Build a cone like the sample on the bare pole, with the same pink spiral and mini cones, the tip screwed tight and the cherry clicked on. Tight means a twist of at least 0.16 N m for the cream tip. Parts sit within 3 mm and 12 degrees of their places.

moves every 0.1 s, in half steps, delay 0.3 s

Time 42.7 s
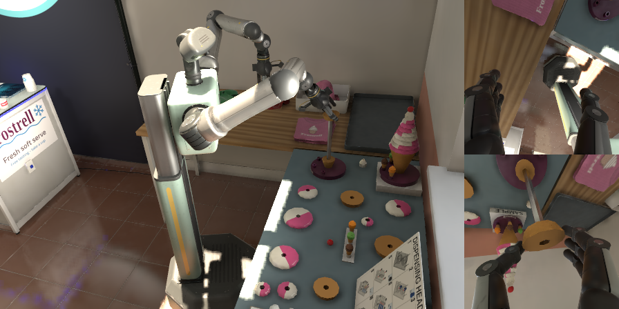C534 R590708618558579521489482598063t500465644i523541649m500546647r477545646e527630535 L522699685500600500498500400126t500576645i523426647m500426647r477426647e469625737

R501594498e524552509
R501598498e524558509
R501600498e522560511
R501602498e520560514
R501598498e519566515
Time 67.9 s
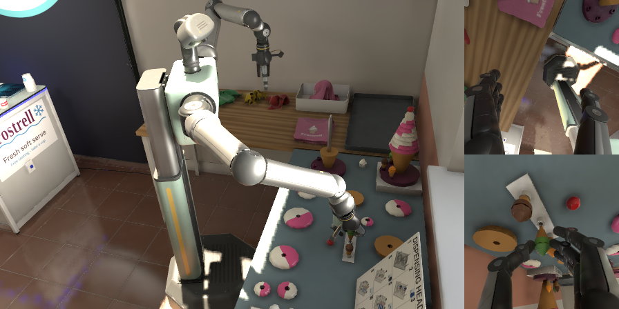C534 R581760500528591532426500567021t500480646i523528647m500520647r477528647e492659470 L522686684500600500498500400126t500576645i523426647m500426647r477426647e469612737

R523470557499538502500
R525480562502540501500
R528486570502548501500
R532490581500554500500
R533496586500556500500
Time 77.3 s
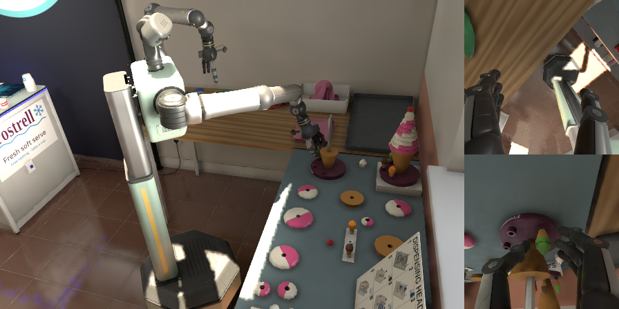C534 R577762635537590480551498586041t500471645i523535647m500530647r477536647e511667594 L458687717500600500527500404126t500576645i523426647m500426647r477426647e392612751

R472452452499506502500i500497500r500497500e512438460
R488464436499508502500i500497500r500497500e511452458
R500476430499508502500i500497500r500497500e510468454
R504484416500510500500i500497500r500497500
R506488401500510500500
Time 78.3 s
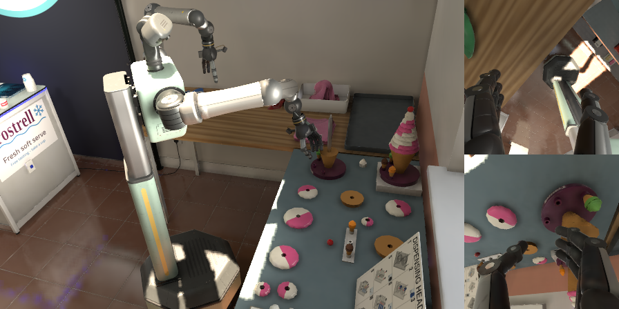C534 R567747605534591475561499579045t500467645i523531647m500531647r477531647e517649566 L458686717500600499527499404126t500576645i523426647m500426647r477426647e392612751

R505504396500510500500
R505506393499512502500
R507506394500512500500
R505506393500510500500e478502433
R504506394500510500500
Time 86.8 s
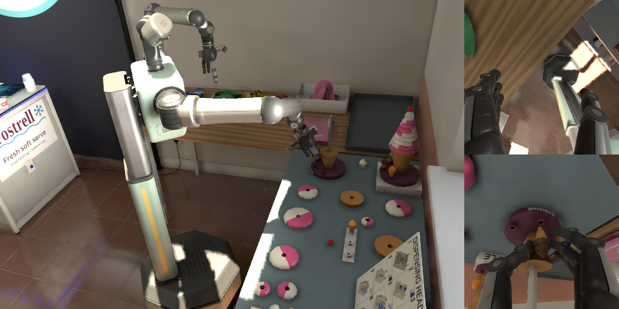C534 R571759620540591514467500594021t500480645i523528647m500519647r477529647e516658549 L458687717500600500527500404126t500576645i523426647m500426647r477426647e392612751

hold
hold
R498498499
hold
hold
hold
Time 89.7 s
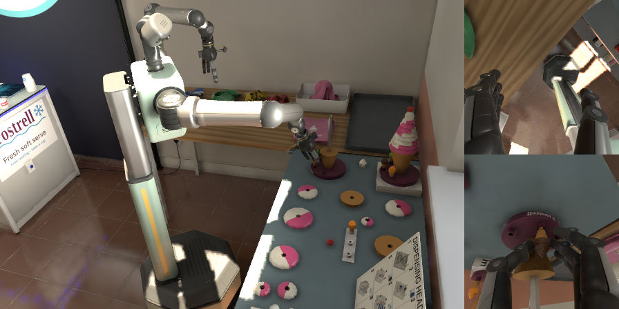C534 R571763619539591517467497594022t500479645i523528647m500519648r477529647e516661547 L458686717500600500527500404126t500576645i523426647m500426647r477426647e392612751

R498508499
R497510497
R498508496
hold
hold
Rt500502499m500498498
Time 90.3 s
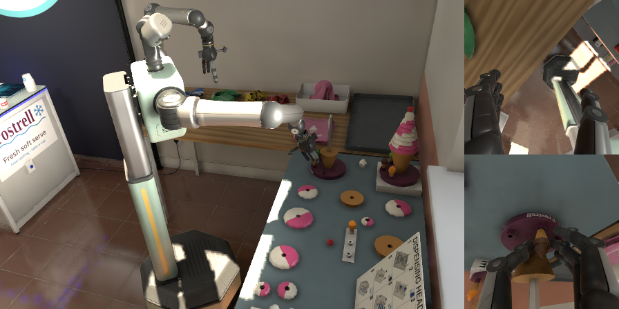C534 R571765619539591517467497594022t500479645i523528647m500519648r477529647e516662547 L458686717500600500527500404126t500576645i523426647m500426647r477426647e392612751

Rt500503499m500497497
Rm500497498
R498498499t500501500m500498500
R497496500t500499500m500499501
Ri500501500m500499501r500501500
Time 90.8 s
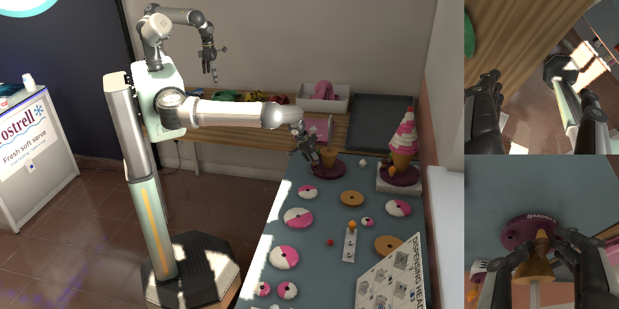C534 R571765619539591517467497594023t500479645i523528647m500520647r477529647e516662547 L458686717500600500527500404126t500576645i523426647m500426647r477426647e392612751

Rt500498500i500502500m500500501r500502500
hold
Rt500497500i500504500m500503500r500504500
R500496497t500492500i500507500m500507499r500507500
R497492497t500490500m500510499
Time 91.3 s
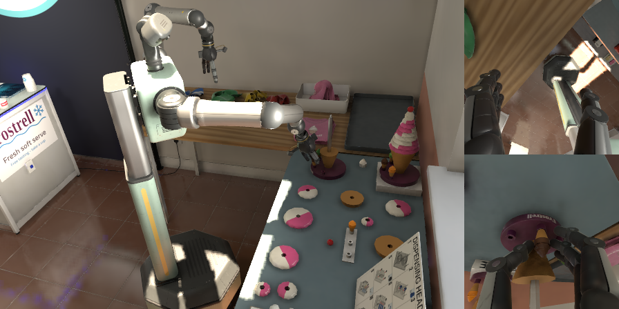C534 R571765619539591517467497594026t500478645i523529647m500521648r477530647e516662547 L458686716500600500527500404126t500576645i523426647m500426647r477426647e392612751

R488482495t500492500i500504500m500507499r500503500
R480472489i500501500
R473458476503492497500i500498500r500498500e493472458
R470448460505482494500e482462431
R474452440506468489500i500497500r500497500e469474402
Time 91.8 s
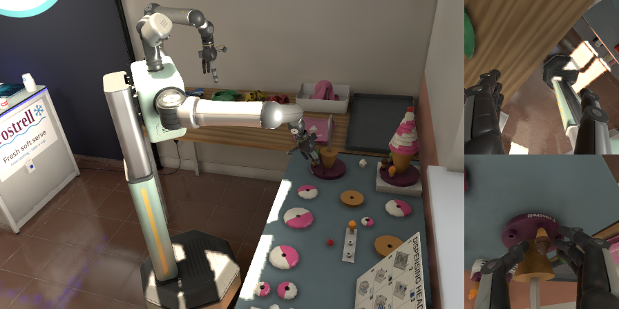C534 R569763618539591517467497594044t500469645i523536647m500530647r477536647e515660545 L458686717500600500527500404126t500576645i523426647m500426647r477426647e392612751

R482458428506456487500i500497500r500497500
R489468429507454485500i500497500r500497500
R492476437507458485500i500497500r500497500
R495484452506468489500i500498500
R498488470504478493500
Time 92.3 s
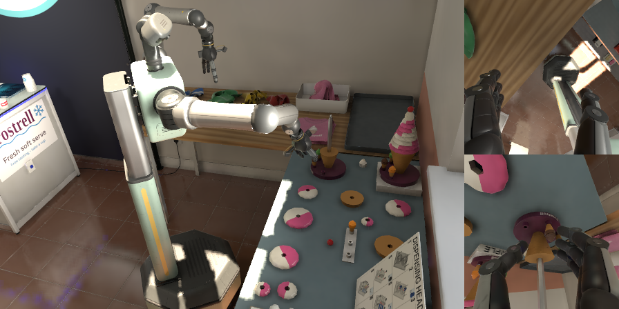C534 R563752607540587529446497584046t500467645i523533647m500531647r477533647e508654524 L458686716500600499527499404126t500576645i523426647m500426647r477426647e392612751

R499496486
hold
hold
hold
hold
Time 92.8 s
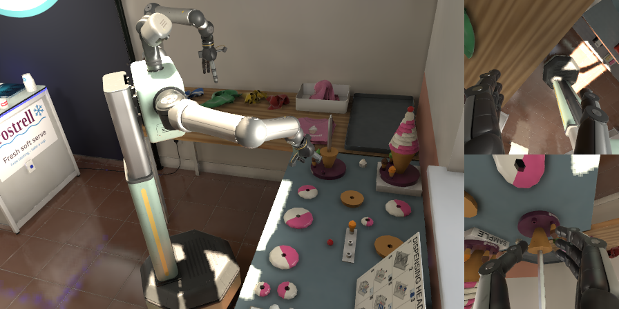C534 R562748596538582543426499567046t500467645i523531647m500531647r477531647e497654508 L458686716500600500527500404126t500576645i523426647m500426647r477426647e392612751

B504494492
B512483479
B521471466
B527461455
B531454447
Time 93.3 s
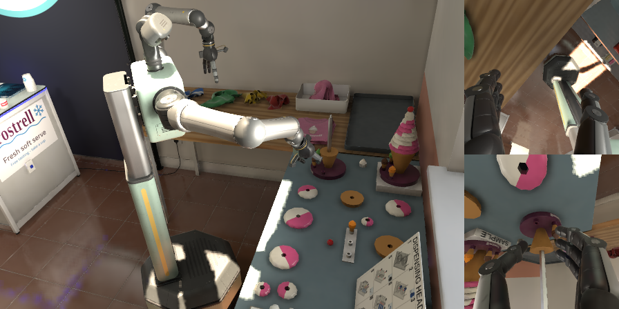C534 R563747590540582541428500570046t500467645i523531647m500531647r477531647e497654503 L462687714501600499524499403126t500576645i523426647m500426647r477426647e399612748

R501500493 B532451443
B531452444
B528457449
B523466459
B517476470
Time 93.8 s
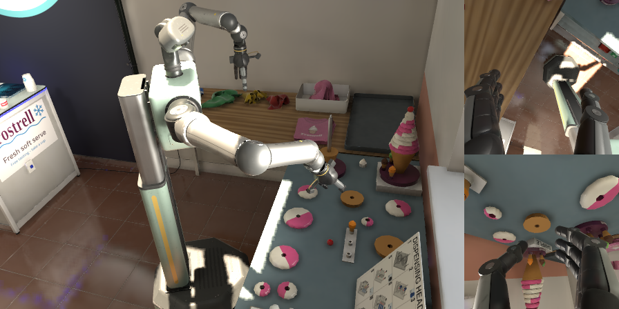C534 R578748536546582533443499582046t500467645i523531647m500531647r477531647e495654465 L504687677500600500505500400126t500576645i523426647m500426647r477426647e446612725

B509488485
hold
hold
hold
hold
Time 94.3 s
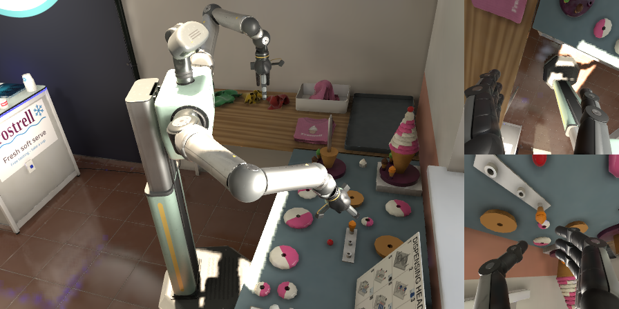C534 R580748510549582529451499587046t500467645i523531647m500531647r477531647e491654448 L519686657500600500496500400126t500576645i523426647m500426647r477426647e467613712

hold
hold
hold
hold
hold
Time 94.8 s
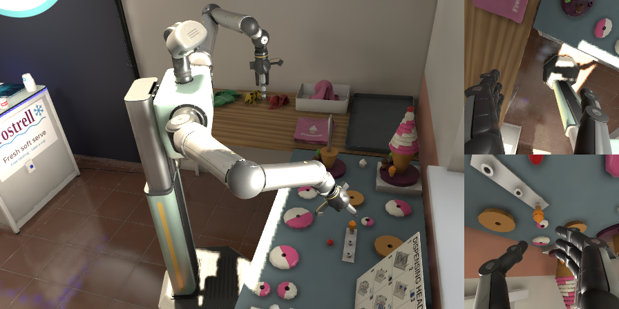C534 R580748511549582528451499587046t500467645i523531647m500531647r477531647e491654449 L519686658500600500496500400126t500576645i523426647m500426647r477426647e467612712

R498500499500498500500
R497516487503490497500
R495532475504480493500
R493534471504476493500
R493528476502480494500
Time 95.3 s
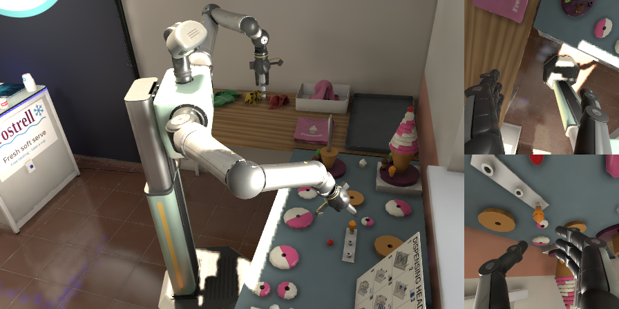C534 R580749511549582530448499586046t500467645i523531647m500531647r477531647e490655448 L519686659500600500496500400126t500576645i523426647m500426647r477426647e467612712

R495516488501488496500
hold
hold
hold
hold
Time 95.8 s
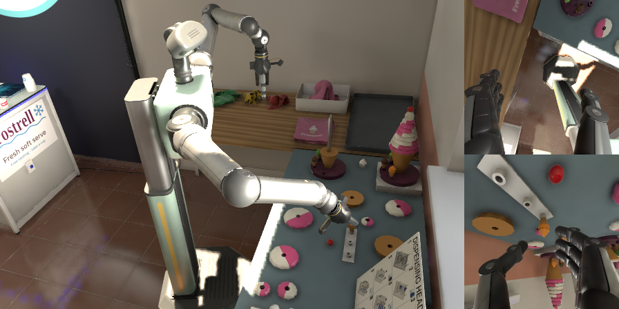C534 R578756506548579539436500577046t500467645i523531647m500531647r477531647e487659446 L519686658500600500496500400126t500576645i523426647m500426647r477426647e467612712

R504514508t500503500i500498500m500498500r500498500
R512530517t500504499
R519544524t500509498i500496499m500496499r500495499
R522548526t500502500i500499500m500499500r500499500
R518540522t500499500
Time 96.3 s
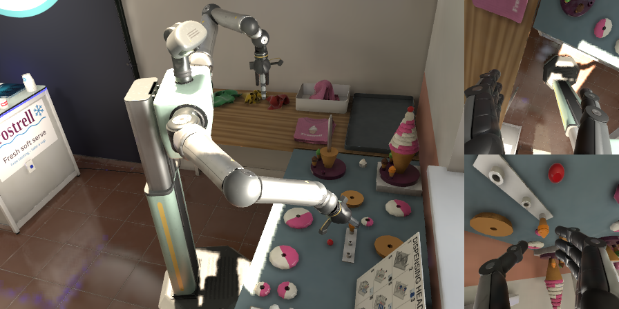C534 R580759507547579539436500577043t500469645i523530647m500530647r477529647e490660448 L518686658500600500496500400126t500576645i523426647m500426647r477426647e467612712

R513526516r500501500
R506512508e517504514
R500502503
hold
hold
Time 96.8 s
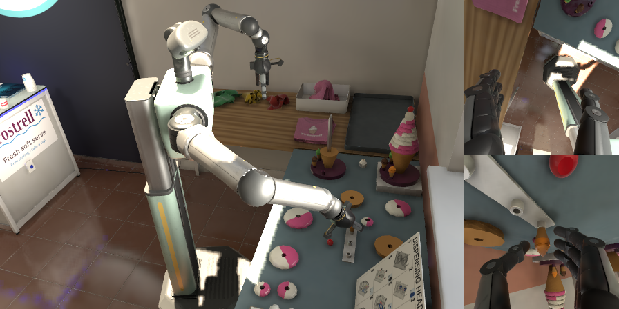C534 R585769512548579539436500577040t500471645i523529647m500529647r477528647e498665454 L519686658500600500496500400126t500576645i523426647m500426647r477426647e467612712

Rt500510500m500491500
Rm500489500
hold
hold
Rt500503500m500497500
Rt500505500m500495499
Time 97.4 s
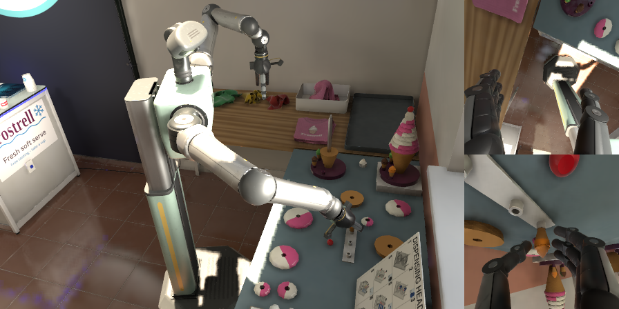C534 R585769512548579539436501577029t500476645i523529647m500523647r477528647e498665454 L519686658500600500496500400126t500576645i523426647m500426647r477426647e467612712

Rt500507500m500493498
Rt500508499m500491497
Rt500508498m500489496
Rt500507497m500487495
hold
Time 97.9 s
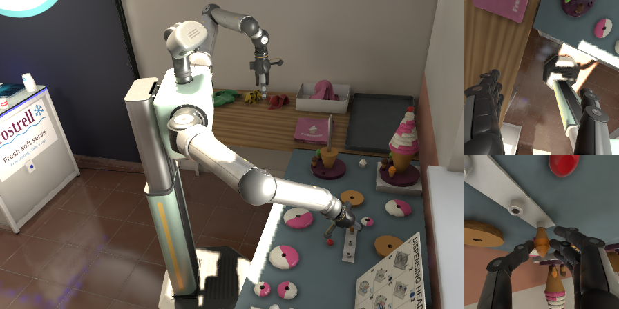C534 R585769512548579539436501577023t500480646i523529647m500520647r477528647e498665454 L519686658500600500496500400126t500576645i523426647m500426647r477426647e467612712

hold
R497476500
R497452503
R496438520500498500500
R493440543502496501500
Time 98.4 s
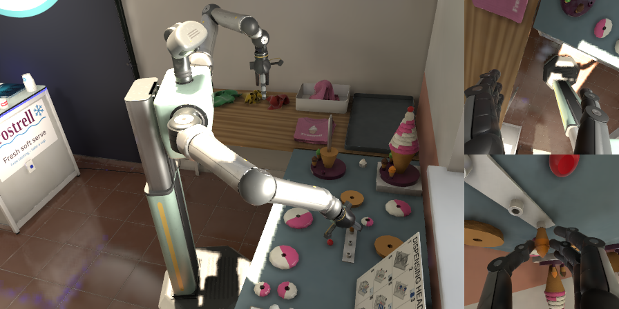C534 R585769512547579539436500577022t500480645i523529647m500519647r477528647e497664453 L519686658500600500496500400126t500576645i523426647m500426647r477426647e467612712

R491458570500492500500
R489480592500490500500e537490530
R489496602500488500500e550494543
R489502608500488500500
R486506605500488500500
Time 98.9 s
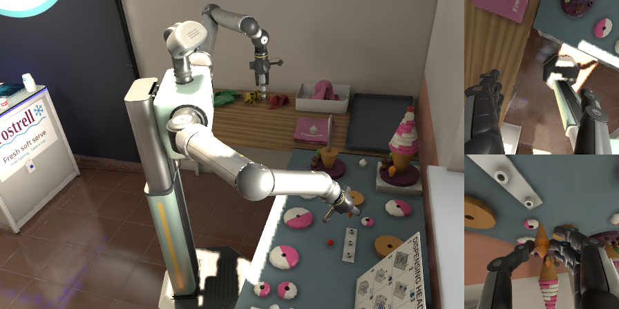C534 R584755524546579541433500574021t500480645i523529647m500519647r477528647e500659455 L518686658500600500496500400126t500576645i523426647m500426647r477426647e467612712

R485504607500488500500
R487504608500488500500e550510565
R488506606500488500500e548510568
R488506606500488500500e545508571
R486506605500488500500e540514571
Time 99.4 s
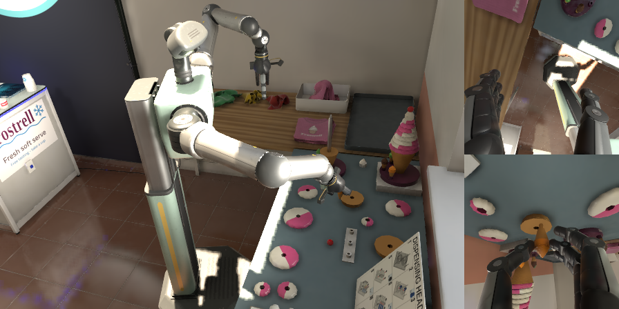C534 R581756554541579546425500566021t500480645i523529647m500519647r477528647e514661470 L519686659500600500496500400126t500576645i523426647m500426647r477426647e467612712

R488504606501488498500e537514577
R487504604501490498500
R486506602500490500500
R488502596500490500500
R490502572500492500500
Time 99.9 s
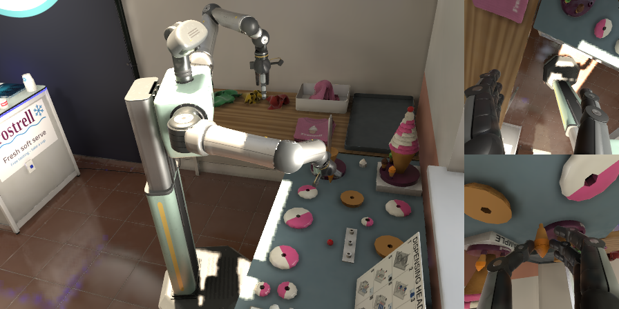C534 R579759584535579550418500557021t500480645i523529647m500519647r477528647e525664490 L519687659500600500496500400126t500576645i523426647m500426647r477426647e467612712

R492500548500494500500
R495500522
hold
hold
hold
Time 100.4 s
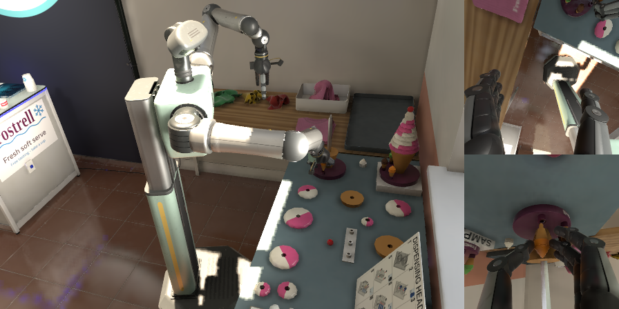C534 R577760605531579553414500551021t500480645i523529647m500519647r477528647e529667504 L519687659500600499496499400126t500576645i523426647m500426647r477426647e467612712

hold
hold
hold
hold
hold
